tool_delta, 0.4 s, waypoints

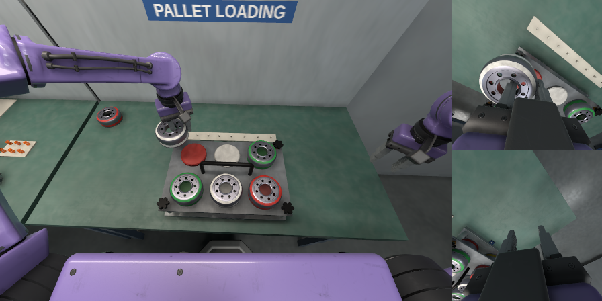R 470 452 251, 0 100 0, 83 0 -56, 48. L -149 456 381, 0 100 0, 93 0 37, 39. Base. Head 0 57. Camera 646, 0 84 54, 100 0 0

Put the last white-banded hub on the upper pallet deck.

R500500500500500500500 L427638474500500468489 B500500500
